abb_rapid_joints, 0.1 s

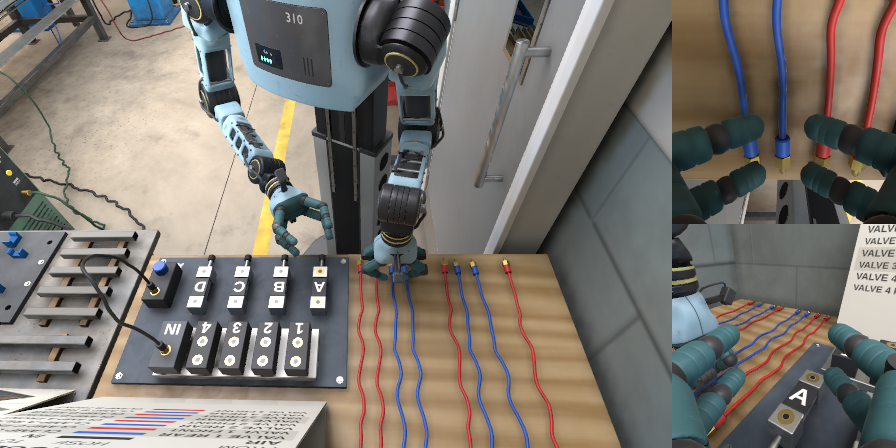R joints -4 20 -61 108 -31 -1 127, 312 158 986, 47 88 -4, 88 -47 0, 61, tips 19 -38 131, 19 39 131, -19 39 131, -19 -38 131. L joints -30 -4 18 136 5 -106 103, 244 312 878, 0 0 -100, 50 -87 0, 22, tips 19 19 109, 19 -19 109, -19 -20 109, -19 19 109. Torso joints 806. Base. Camera 670 483 1591, -52 -38 -77, -53 84 -6
T_ROB_R: MoveAbsJ [-3.7,19.8,-61.2,108.2,-30.9,-1.3,126.9], vmax, fine, tool0;
T_ROB_R: g_MoveTo 60.7;
T_ROB_R: Set_thumb [18.7,-38.3,130.9];
T_ROB_R: Set_index [18.6,38.6,131.2];
T_ROB_R: Set_middle [-18.6,38.8,131.3];
T_ROB_R: Set_ring [-18.6,-38.3,130.9];
T_ROB_L: MoveAbsJ [-29.9,-4.4,18.1,135.7,5.5,-105.9,103.4], vmax, fine, tool0;
T_ROB_L: g_MoveTo 22.3;
T_ROB_L: Set_thumb [18.5,19.3,109.2];
T_ROB_L: Set_index [18.6,-19.3,109.0];
T_ROB_L: Set_middle [-18.6,-19.6,109.2];
T_ROB_L: Set_ring [-18.6,19.0,109.0];
Set_torso [805.6];
Set_base [0.0,0.0,0.0];

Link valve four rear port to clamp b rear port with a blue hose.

T_ROB_R: g_MoveTo 60.5;
T_ROB_R: Set_thumb [18.7,-38.1,130.7];
T_ROB_R: Set_index [18.6,38.3,131.2];
T_ROB_R: Set_middle [-18.6,38.7,131.3];
T_ROB_R: Set_ring [-18.6,-38.0,130.9];
T_ROB_L: MoveAbsJ [-30.5,-4.9,17.7,135.0,5.0,-104.5,103.8], vmax, fine, tool0;
T_ROB_L: g_MoveTo 11.3;
T_ROB_L: Set_thumb [18.5,13.3,105.2];
T_ROB_L: Set_index [18.6,-10.3,104.0];
T_ROB_L: Set_middle [-18.6,-10.6,104.2];
T_ROB_L: Set_ring [-18.6,10.0,104.0];
